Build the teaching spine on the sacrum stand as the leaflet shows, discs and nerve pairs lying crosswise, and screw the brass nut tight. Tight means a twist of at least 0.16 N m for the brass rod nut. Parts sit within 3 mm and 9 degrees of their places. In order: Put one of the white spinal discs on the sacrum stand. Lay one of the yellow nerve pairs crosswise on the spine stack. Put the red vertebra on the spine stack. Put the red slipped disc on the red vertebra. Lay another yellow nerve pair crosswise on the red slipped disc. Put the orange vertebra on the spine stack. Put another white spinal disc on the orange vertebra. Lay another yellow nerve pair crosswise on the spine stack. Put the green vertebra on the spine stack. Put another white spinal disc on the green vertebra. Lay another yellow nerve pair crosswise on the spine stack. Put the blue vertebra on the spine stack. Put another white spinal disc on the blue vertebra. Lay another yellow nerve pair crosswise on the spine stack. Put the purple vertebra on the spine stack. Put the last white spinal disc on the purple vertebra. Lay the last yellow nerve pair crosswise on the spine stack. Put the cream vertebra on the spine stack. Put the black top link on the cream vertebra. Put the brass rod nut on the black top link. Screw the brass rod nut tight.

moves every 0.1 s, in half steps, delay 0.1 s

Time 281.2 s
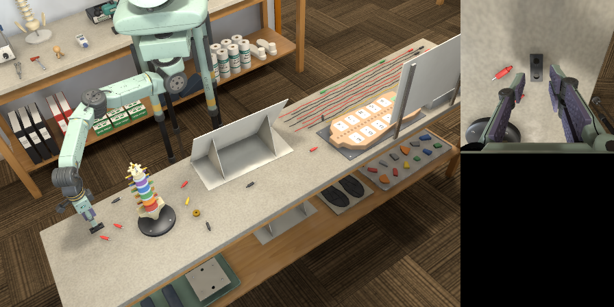C545 R331804475500600500444500583036e336736565

R502534498
R502546500
R500548502
R500536500
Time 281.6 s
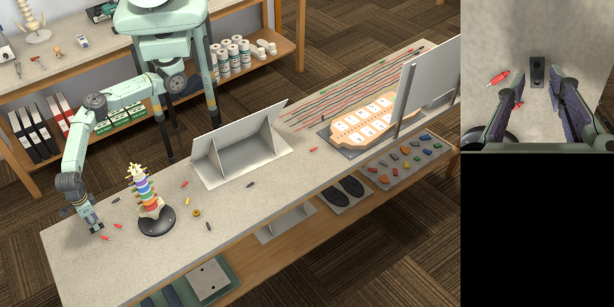C545 R331813475500600500444500583036e336740564

R500522500
R500510500
hold
R500500500500500500484
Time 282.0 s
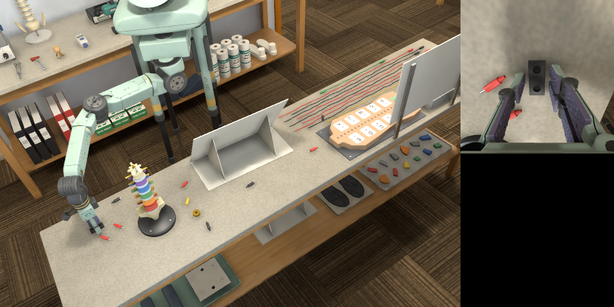C545 R331816475500600500444500583036e336742564

hold
hold
hold
hold
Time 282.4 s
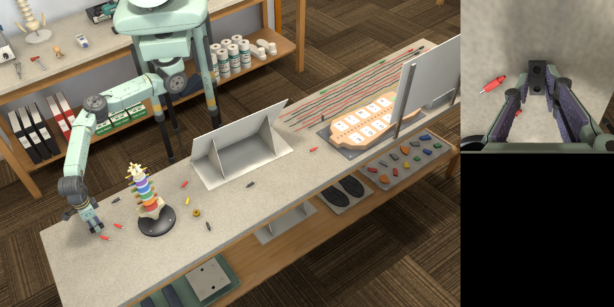C545 R332816475500600500444500583024e336742564

hold
R500500500500500500495
hold
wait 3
R500482500
